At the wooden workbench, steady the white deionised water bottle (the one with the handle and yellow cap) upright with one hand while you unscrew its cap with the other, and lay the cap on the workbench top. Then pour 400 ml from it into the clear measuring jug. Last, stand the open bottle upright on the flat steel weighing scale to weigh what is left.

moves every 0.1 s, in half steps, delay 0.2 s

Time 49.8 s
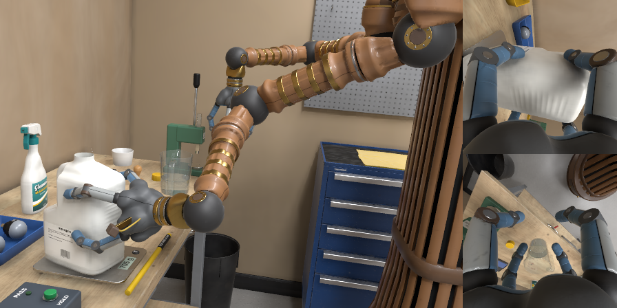C514 R503582653500600500481500402090t500445679i555500679m500555679r445500678e585502717 L426596479411521541456434439137t500575679i566515678m483418678r418479677e514539541

hold
hold
hold
Li456476487r552530491
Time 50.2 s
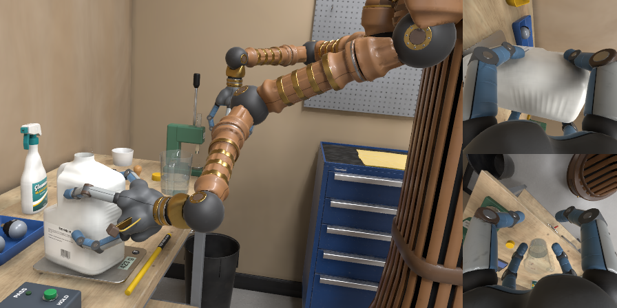C514 R502582653500600500481500402090t500445679i555500679m500555679r445500678e585502717 L426596479411521541456434439137t500575679i566515678m483418678r418479677e514539541

hold
hold
L503498498500500500500t500470495i458484488m512544494r550522492
Lt500487499i483496498m504519500r521510501
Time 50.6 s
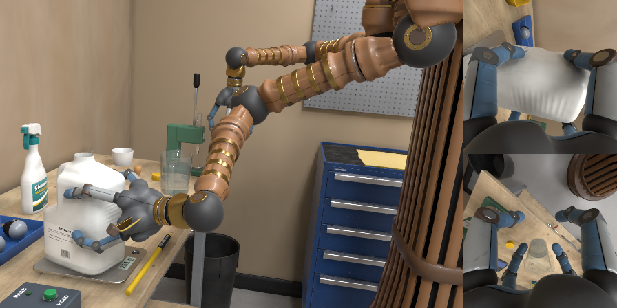C514 R502582653500600500481500402090t500445679i555500679m500555679r445500678e585502717 L426596479411521541456434439137t500575679i566514678m483418678r418479677e514539541

Lt500501500i500500501m500499500r499500500
Lt500501500i501499500m500499500
Lt500501500i502499500m500498500r499501500
Lt500502500i502498500m501499501r498501501
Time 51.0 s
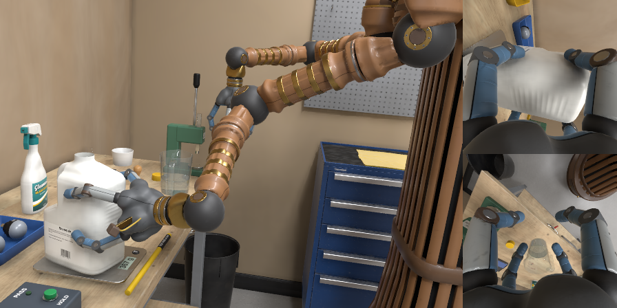C514 R503582653500600500481500402090t500445679i555500679m500555679r445500678e585502717 L426596479411521541456434439140t500577679i567516678m482417678r416478677e514539542

Lt500504500i504498500m502496501r496503501
Lt500512500i517492501m508489501r489512502
Lt500517499i530490499m512485500r485515501
Lt500517500i528488500m512483500r483514501
